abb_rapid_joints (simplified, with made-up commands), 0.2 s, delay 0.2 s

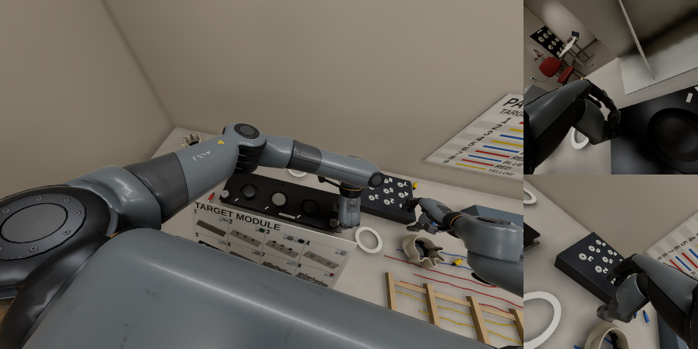R joints 38 104 -90 118 -2 -17 102, 451 -400 106, 0 1 -100, 100 2 0, 52, tips 17 12 124, 27 81 124, 6 81 125, -13 40 67. L joints 73 1 -86 64 113 -72 -93, 380 -177 58, 0 0 -100, 94 35 0, 14, tips 16 -25 123, 25 -66 125, 6 -45 63, -14 -42 56. Torso joints 743. Base. Head 17 57. Camera 116 19 684, 52 16 -84, 29 -96 0
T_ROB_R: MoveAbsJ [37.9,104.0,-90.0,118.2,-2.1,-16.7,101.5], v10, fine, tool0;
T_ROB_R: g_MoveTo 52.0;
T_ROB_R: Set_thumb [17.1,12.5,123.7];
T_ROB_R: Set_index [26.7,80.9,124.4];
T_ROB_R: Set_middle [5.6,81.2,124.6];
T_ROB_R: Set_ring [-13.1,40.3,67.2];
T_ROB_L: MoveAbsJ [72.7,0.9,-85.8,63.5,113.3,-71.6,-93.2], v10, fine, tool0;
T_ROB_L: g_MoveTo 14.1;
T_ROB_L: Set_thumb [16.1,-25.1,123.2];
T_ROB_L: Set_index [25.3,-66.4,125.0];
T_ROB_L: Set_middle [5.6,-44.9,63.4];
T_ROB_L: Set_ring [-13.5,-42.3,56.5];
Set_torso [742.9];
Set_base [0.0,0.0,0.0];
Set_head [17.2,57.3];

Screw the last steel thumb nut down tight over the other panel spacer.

T_ROB_R: MoveAbsJ [37.9,103.9,-90.0,118.1,-2.0,-16.7,101.4], v10, fine, tool0;
T_ROB_R: g_MoveTo 51.5;
T_ROB_R: Set_thumb [17.2,12.6,123.7];
T_ROB_R: Set_index [26.6,80.6,124.1];
T_ROB_R: Set_middle [5.6,81.3,124.6];
T_ROB_R: Set_ring [-13.1,40.3,67.5];
T_ROB_L: MoveAbsJ [73.8,-9.8,-85.0,49.1,110.8,-86.0,-112.8], v300, fine, tool0;
T_ROB_L: g_MoveTo 0.0;
T_ROB_L: Set_thumb [18.2,-34.8,121.3];
T_ROB_L: Set_index [24.2,-54.5,121.8];
T_ROB_L: Set_middle [5.6,-44.7,64.0];
T_ROB_L: Set_ring [-13.3,-42.0,56.6];
